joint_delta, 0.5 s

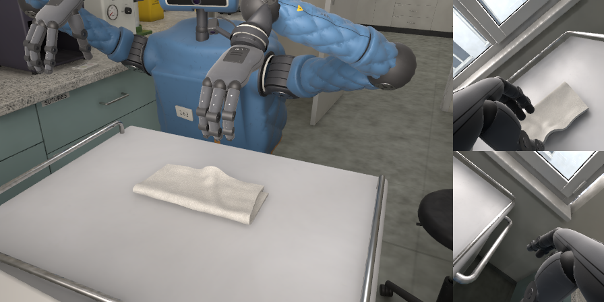R joints 143 30 -81 100 90 -99 70, 555 -101 1066, 0 0 -100, 100 0 0, 96, tips 17 -13 122, 29 106 124, 6 107 125, -18 107 121. L joints 141 60 -89 112 81 -86 55, 593 287 1014, 12 0 -99, -99 -5 -12, 42, tips 17 -17 124, 26 -76 124, 6 -76 125, -15 -76 121. Torso joints 135. Camera 1128 570 1282, -79 -40 -46, -46 89 2

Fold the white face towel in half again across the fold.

L497439475449449386694501t500500500i500499500m500499500r500500500
